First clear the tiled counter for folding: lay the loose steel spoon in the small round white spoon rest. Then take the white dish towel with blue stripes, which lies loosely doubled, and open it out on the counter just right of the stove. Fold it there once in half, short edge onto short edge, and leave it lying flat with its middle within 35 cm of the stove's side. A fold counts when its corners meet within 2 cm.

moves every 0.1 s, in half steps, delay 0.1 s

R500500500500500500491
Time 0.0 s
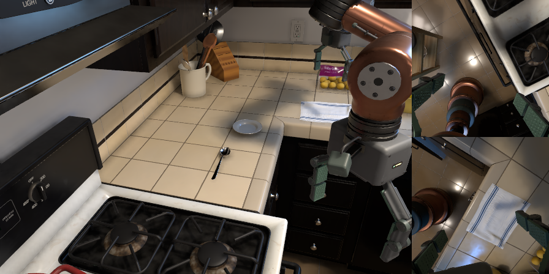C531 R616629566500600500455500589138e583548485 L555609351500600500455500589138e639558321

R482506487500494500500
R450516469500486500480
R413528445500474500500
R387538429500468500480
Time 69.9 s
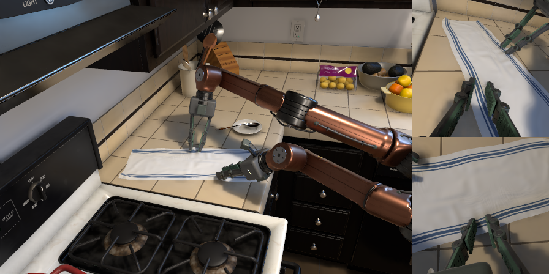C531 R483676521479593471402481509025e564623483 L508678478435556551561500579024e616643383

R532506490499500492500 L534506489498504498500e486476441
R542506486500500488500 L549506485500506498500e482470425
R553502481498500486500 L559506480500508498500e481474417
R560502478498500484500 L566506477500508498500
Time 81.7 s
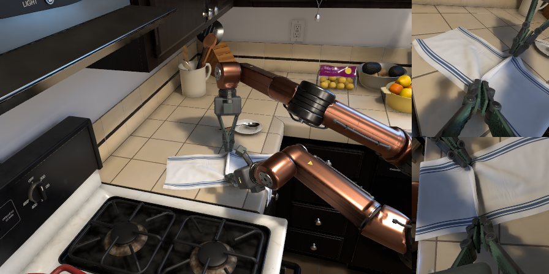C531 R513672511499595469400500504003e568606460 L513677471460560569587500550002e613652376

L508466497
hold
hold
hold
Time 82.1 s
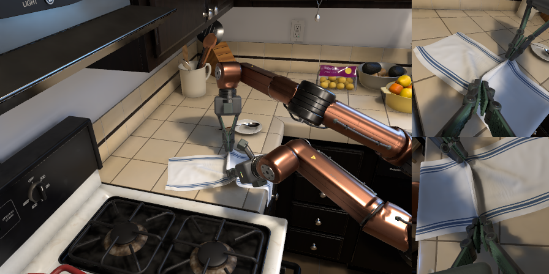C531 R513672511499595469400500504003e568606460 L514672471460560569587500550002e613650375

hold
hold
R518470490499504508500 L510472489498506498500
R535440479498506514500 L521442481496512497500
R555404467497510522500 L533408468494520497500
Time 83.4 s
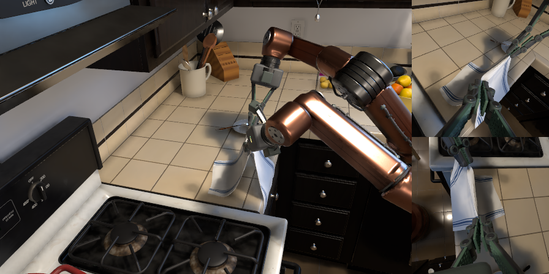C531 R535638499469589467405474519003e591582438 L527639460478567571595500530002e616626373

R596398453494508513500e586452448 L577398456
R598402453494508513500e588456448 L579402457500506500500
R594412453494510511500e588464450 L581414455
R585448457495508509500 L572450460
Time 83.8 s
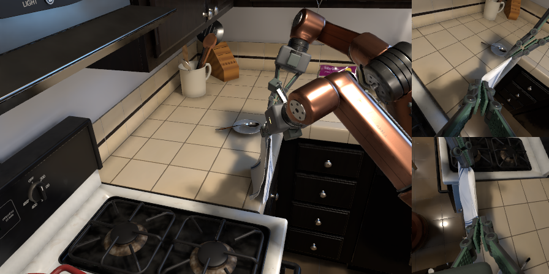C531 R550621491459585466409466525003e605574429 L539622453480567572596500527002e615621358

R557518472495506503500 L552518473498496498500
R528582486496502499500 L526582488496490497500
R502624498497500493500 L504626501496486497500
R485634504497500492500e451526503 L489636509496486497500
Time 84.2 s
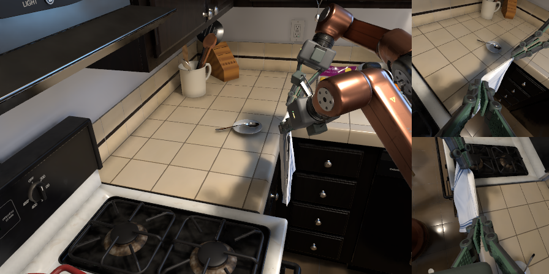C531 R562620485454582466412463529003e613572422 L549620447479568570596500529002e614624345

R470630510501500490500e438532509 L476630513498484498500
R456622514504502486500e426542512 L459624516498482500500
R436618521504502484500e415550514 L440618522498478500500
R422612525504504484500 L426614526500478500500
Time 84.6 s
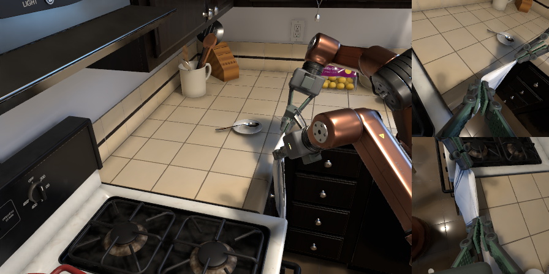C531 R557642487459584465410468529003e603577423 L546643449473569567593500538002e611638341

R413600528506504487500 L417602529502476500500
R405588529506504487500 L411590532504476503500
R395574532508504489500 L398578534507474507500
R384564534508502489500 L390566537511472510500
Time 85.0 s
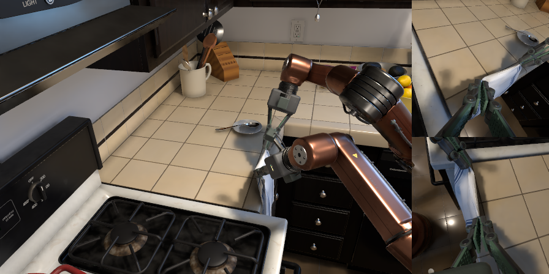C531 R543660491466589468408476530003e588588427 L532661454465569563587499549002e610646347

R378554537509502491500 L386556538512470512500
R380546536509502491500 L387548539512470512500
R390538533509504493500e451550544 L396540536510474512500
R413528526507504495500e464538537 L417530527509478509500
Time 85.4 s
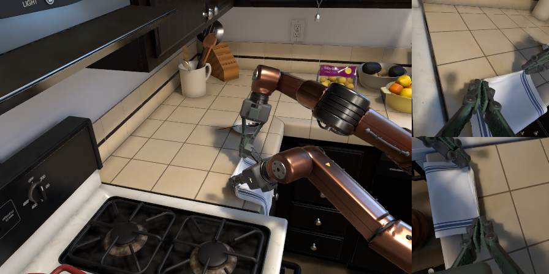C531 R523670497473592472406481530003e576599433 L513672460452563561578499562002e610651362

R447514515e479524521 L449516515
Re491512507
hold
hold
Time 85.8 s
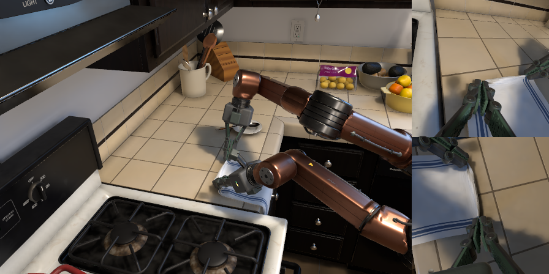C531 R512675501475594475406483531003e571604438 L503676464445559559572499569002e613651375

hold
hold
hold
hold
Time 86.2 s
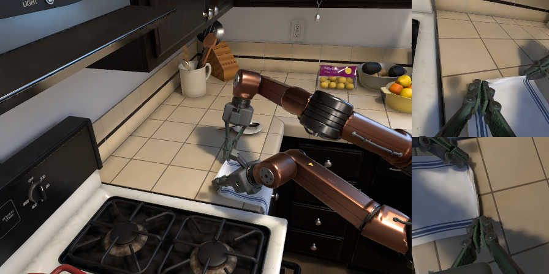C531 R512674500474594475407483531003e571604438 L502676464444559558572500569002e613651375

L500498498500500500514
L500496500500500500530
hold
L502492500
L505488497
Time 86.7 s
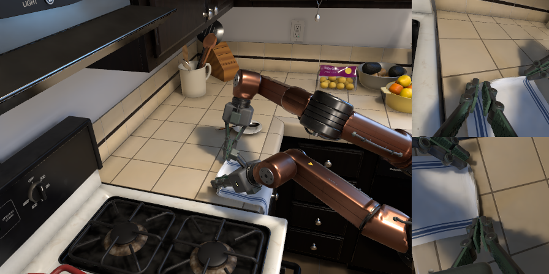C531 R512674500474594476407482531003e571604438 L502676464444559558572500569014e613651376

R497498504 L506482489
R485500518502500500500 L509476467500508500500
R468500538506500501500 L513470439500518500500e483494423
R454502554508498501500 L523466410498528498500e483494395
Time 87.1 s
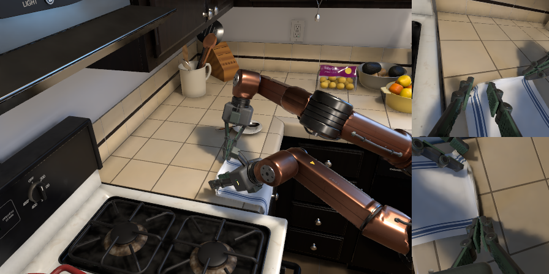C531 R511674501474594476407482531003e571604439 L503673462445559559573500569032e612651373

R444502565508498501500 L537464392496534497500e485496379
R442502569508498503500 L562466390493532495500e490500367
R442502571508500503500 L582470394489528494500
R442502569510500503500 L597474403487524492500
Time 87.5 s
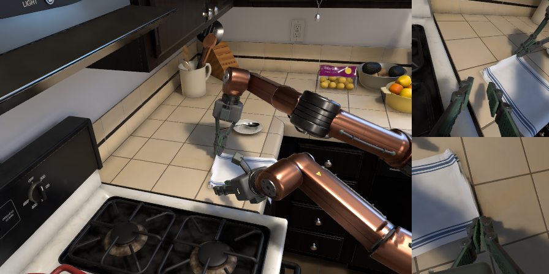C531 R502675511475595479406481529003e567609449 L508668446455561566583500556032e609650353

R442502569510500503500 L600478405487522492500
R444502565510500503500 L595480416489520490500
R451500558507500505500 L581482429491518493500
R466500540 L555488455
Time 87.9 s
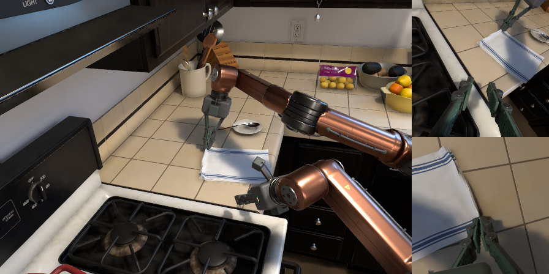C531 R493675523474595484406479528003e564615462 L524664430465567566589501546032e611652332

L527494478497508495500
L511498493
L502500498498502498500
hold
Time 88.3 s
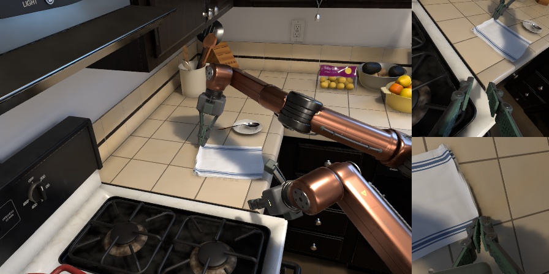C531 R488676528473595486406478527003e563617468 L530662424470569566591500541032e612652326

hold
hold
R500496500500500500513 L502498500
R500496500500500500529
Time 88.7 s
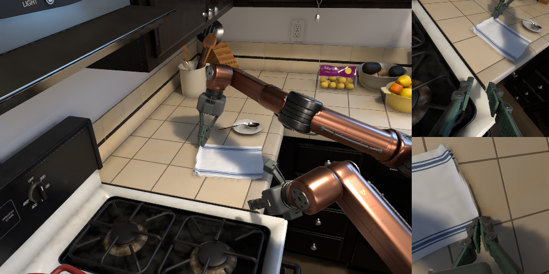C531 R488676528473595486407477527003e563617468 L530663424471569566591500541032e612651326

R502494500
R502494500
R502488498
R502480500
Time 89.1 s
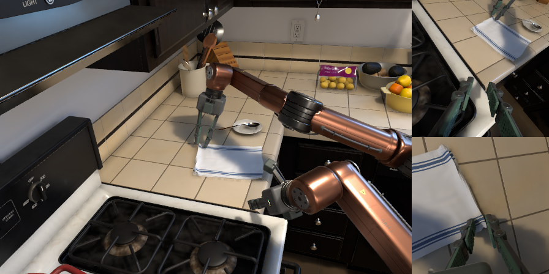C531 R488675528473595486407477527030e563617468 L530662424471569566591500541032e612651327

R508460503
R520442505
R549430499501500496500
R578428493501502492500
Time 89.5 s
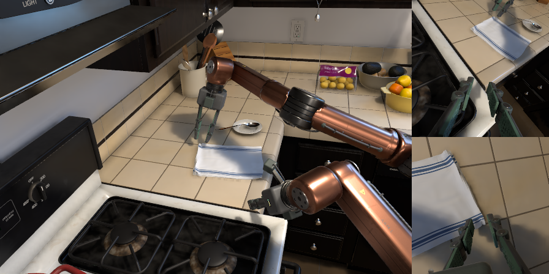C531 R490668528473595486406477527032e564615469 L530662425471570566591500541032e612651327

R601434484499504490500
R614444478500504488500
R623454475500504486500
R621458475500504486500
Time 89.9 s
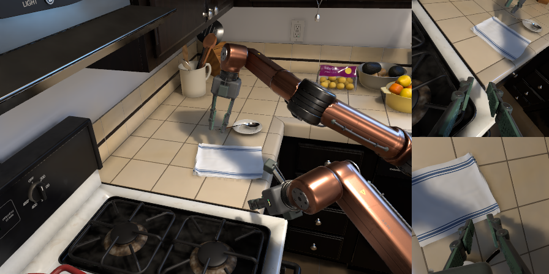C531 R506658526477596487406482529032e568606461 L530662424471569566591500541032e612651327

R611462475500502488500
R594468479500502488500e526464461
R562478487e517476478
R533490493
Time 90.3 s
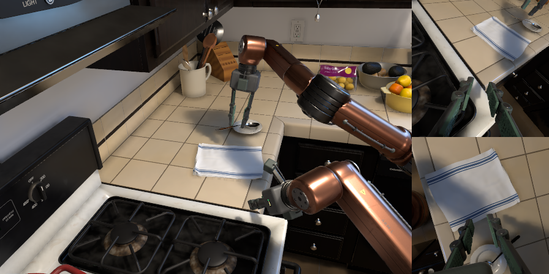C531 R524652522483598487406487531032e572599451 L530662424471569566591500541032e612651327

hold
R504500499498500498500
hold
R502498500
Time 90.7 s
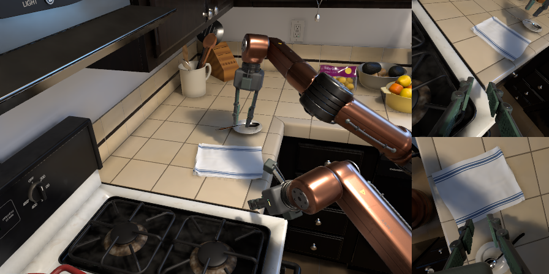C531 R526651522484598487406489531032e573598449 L530662424471569566591500541032e612651327

hold
hold
hold
hold
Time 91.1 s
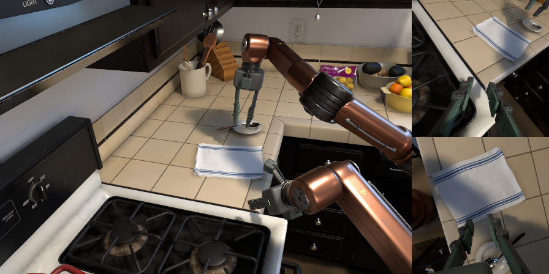C531 R526651522485598486405489531032e573598450 L530662424471569566591500541032e612651326

hold
hold
hold
hold
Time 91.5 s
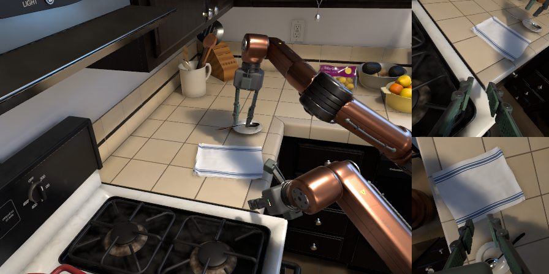C531 R526651522485598486405489531032e573598450 L530662424471569566591500541032e612651326

done
